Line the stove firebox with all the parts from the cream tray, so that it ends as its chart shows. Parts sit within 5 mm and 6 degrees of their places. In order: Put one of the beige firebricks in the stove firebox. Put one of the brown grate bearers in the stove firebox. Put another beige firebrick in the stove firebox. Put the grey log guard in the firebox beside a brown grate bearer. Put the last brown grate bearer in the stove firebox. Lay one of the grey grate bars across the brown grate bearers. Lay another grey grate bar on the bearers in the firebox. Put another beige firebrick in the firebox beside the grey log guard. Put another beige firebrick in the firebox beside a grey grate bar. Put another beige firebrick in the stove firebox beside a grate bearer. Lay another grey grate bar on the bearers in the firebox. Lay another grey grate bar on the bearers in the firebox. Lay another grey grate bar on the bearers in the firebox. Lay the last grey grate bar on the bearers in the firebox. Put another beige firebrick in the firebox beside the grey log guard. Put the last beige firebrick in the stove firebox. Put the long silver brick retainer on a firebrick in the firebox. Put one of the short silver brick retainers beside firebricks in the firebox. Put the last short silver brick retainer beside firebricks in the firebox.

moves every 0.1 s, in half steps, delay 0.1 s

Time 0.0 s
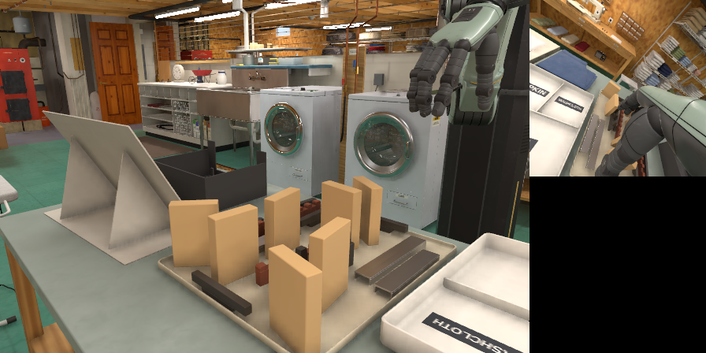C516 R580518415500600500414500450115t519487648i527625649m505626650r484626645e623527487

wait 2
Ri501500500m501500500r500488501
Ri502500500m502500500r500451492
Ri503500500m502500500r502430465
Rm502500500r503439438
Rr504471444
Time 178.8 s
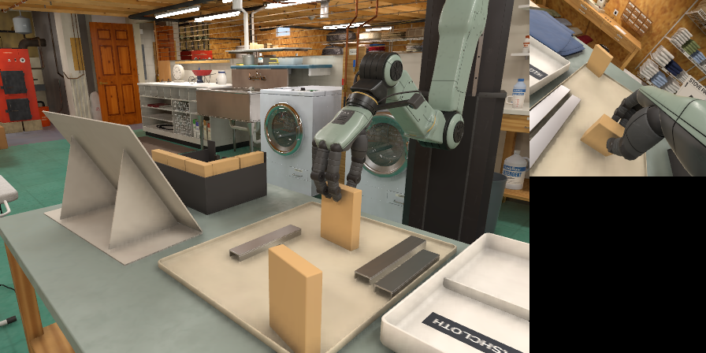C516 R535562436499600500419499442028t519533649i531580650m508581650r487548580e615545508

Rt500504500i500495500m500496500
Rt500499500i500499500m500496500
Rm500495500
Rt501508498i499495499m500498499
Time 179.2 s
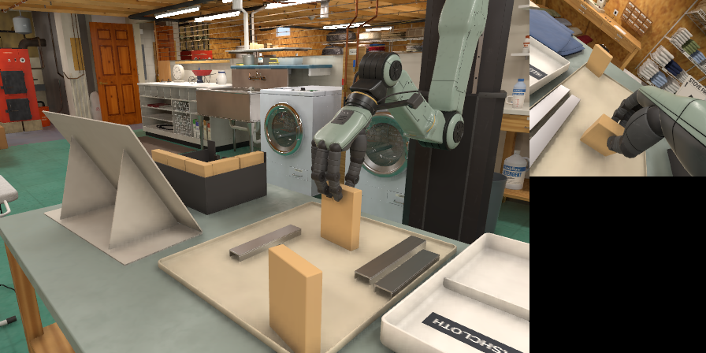C516 R535562437499600500419499442023t519535649i531576651m508577650r487548580e615545508

Rt502522494i499489497m500494497r500500497
Rt504533489i498484495m499489495r500500496
Rt504533487i498483494m499486494
Ri497482494m499485494r500500496
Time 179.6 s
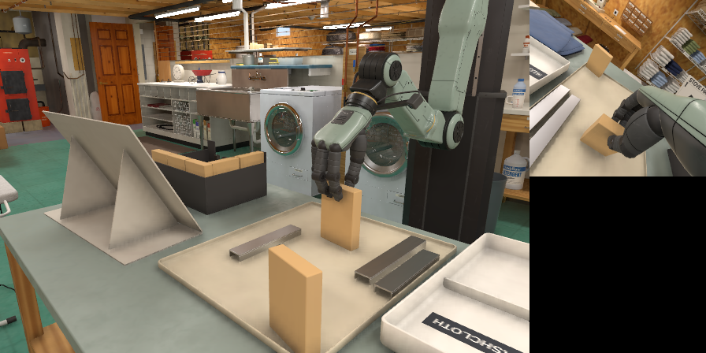C516 R535562437499600500419499442019t519537649i531575650m508576649r487548577e615545508

R500496500
R500494500r500500497
R500486498r500501497
R502476498
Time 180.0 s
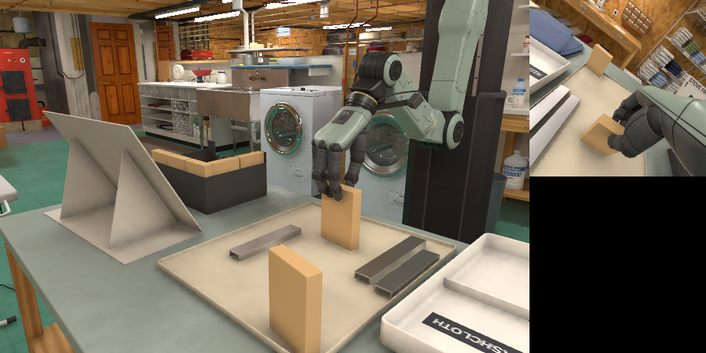C516 R535562437499600500419500442019t520538648i530576650m508576650r487548573e615545508

R500464500i498481493m499485493r500501497
R500456502
R500470500t503531488r500501497
R500488500
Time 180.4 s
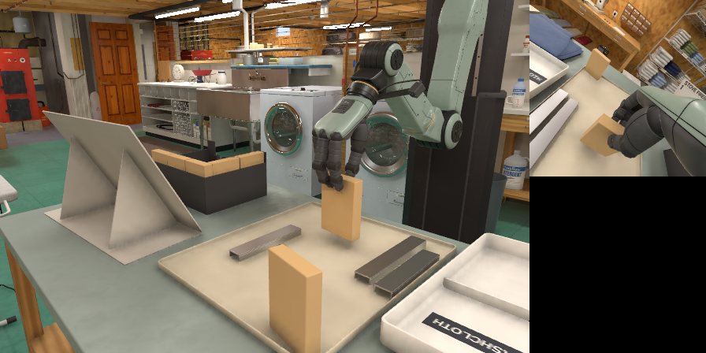C516 R535555436499600500419499442019t520538648i531575650m508576650r487549570e612545506

hold
Rr500502499
R500492502
R492476512500504500500
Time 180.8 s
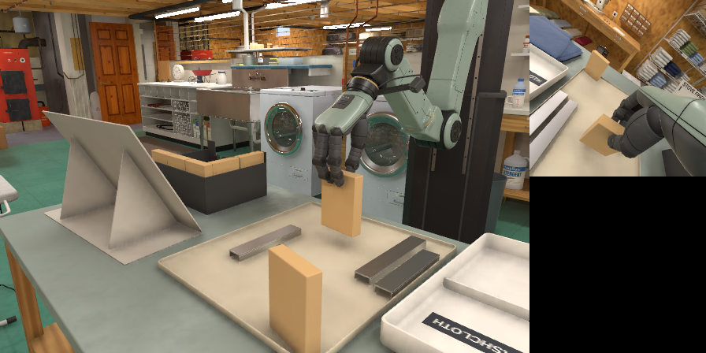C516 R535554436499600500419499442019t519538648i532575650m508576650r487551568e612545505

R478458528500510500500
R457450553500518500500
R441448575500526500500
R432450589500532500500
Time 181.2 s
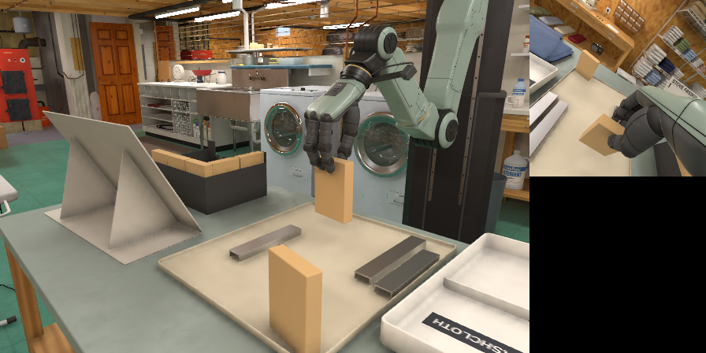C516 R530547443499600500414499448019t519538648i532575650m508576650r487552567e608544504

R428448593502534500500
R426450595502534500500
R424454597502534500500
R424458597502534500500
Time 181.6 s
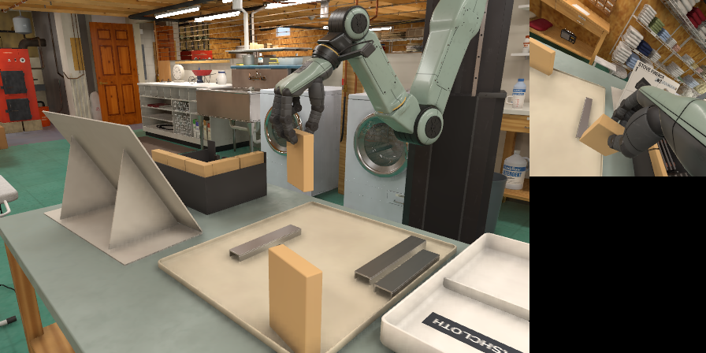C516 R514537463500600500404500471019t519538648i532575650m508576650r487552567e596541504

R424458597502534500500
R424462597502534500500
R424464595502534502500
R424472597502534502500
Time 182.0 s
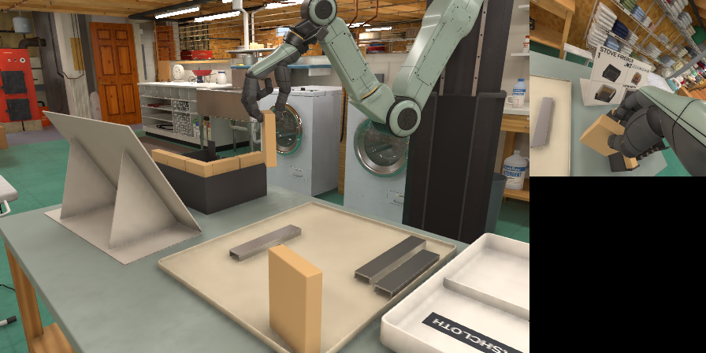C516 R497529485501600500400501497019t519538648i532575650m508576650r487552567e582535506

R422480601502534502500
R422490601502534502500t505532488
R422498601502532504500
R424506599502532504500
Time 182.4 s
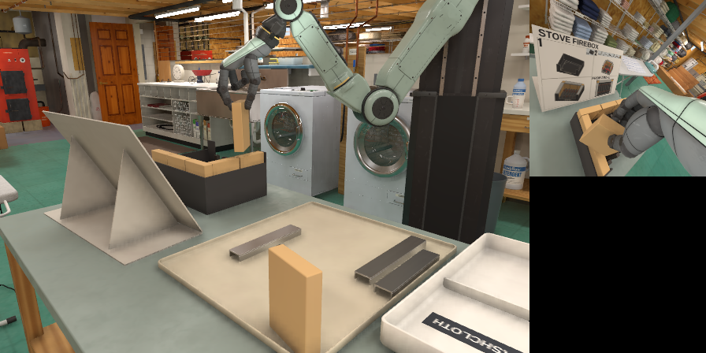C516 R480525507501600500403501523019t519538648i532575650m508576650r487552567e570529512

R424512599502534502500
R424518599502534502500
R424522599502532504500
R426526595502532504500
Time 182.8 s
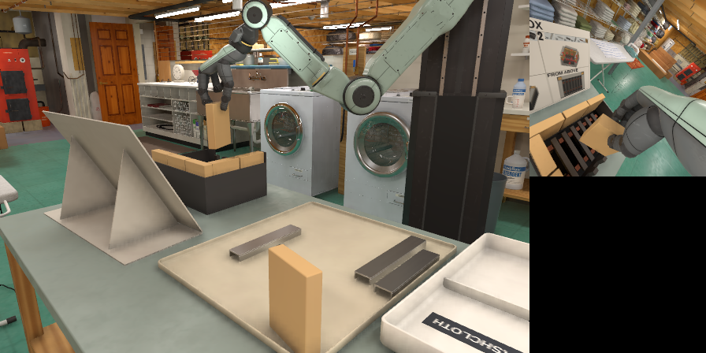C516 R462528529501600500411500546019t519538649i532575650m508576649r487552567e561522519

R432532589504534504500
R447544575502532504500
R461556559502528504500
R479556538502520502500
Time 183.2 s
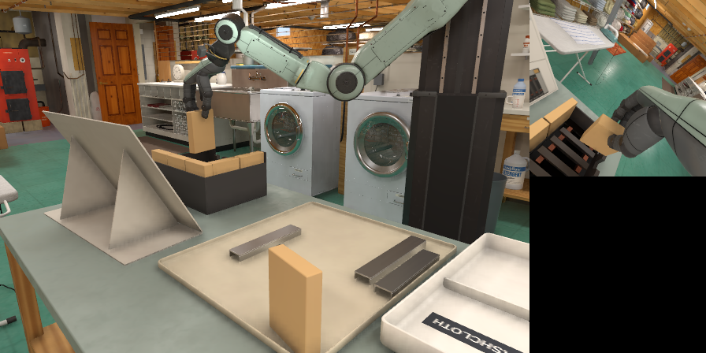C516 R448537549500600501426500567019t520538649i532575650m508576649r487552567e553513525

R492548516502512502500
R498528504
hold
hold
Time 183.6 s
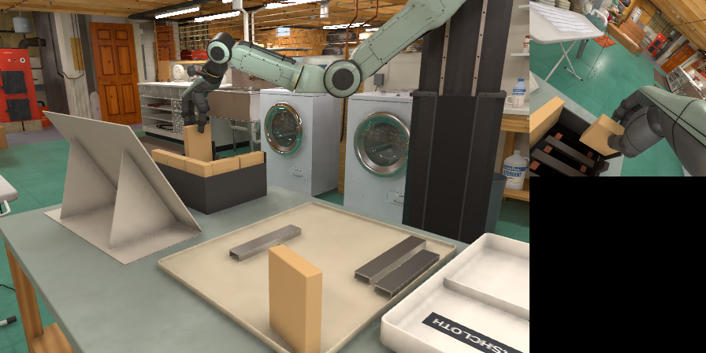C516 R444548554500600501433499574019t520538649i532575650m508576649r487552567e552512526

hold
hold
hold
R502496498
hold
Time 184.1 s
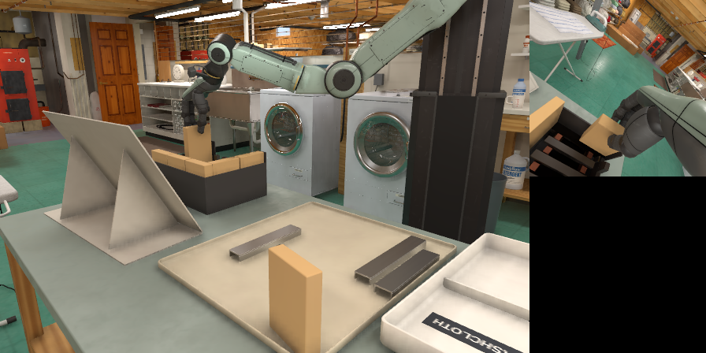C516 R444548554500600502433499574019t520538649i532575650m508576649r487552567e552512526

hold
hold
R504502506502500502500
R504510510
R506522510502500502500
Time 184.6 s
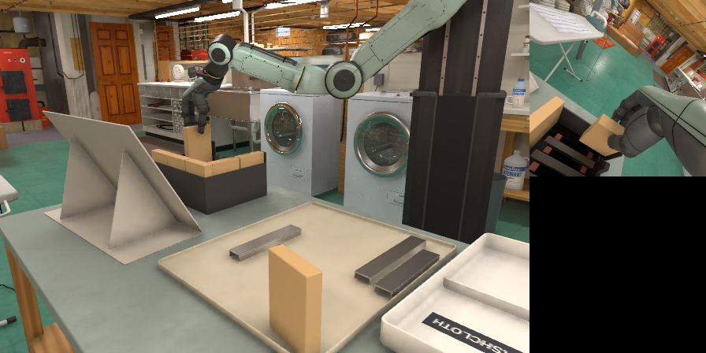C516 R445548555499600502433498574019t520538649i532575650m508576649r487552567e552513526

R506530506504500504500
R506536504
R504534502
R502526502498500500500
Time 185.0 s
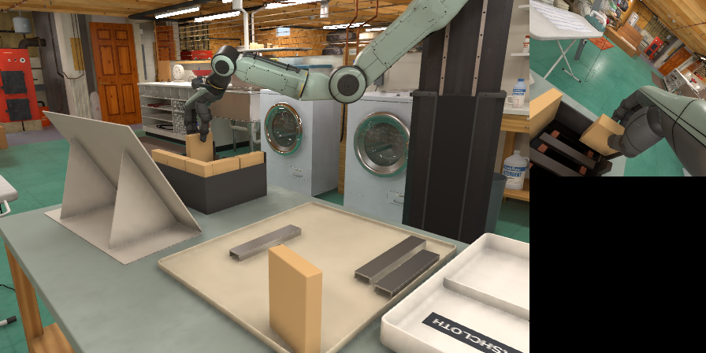C516 R445556556498600504433495574019t520538649i532575650m508576649r487552567e555516526

R502518504498500498500
R500510504498500498500
R500506504496502498500t505532488i496481493
R502502502
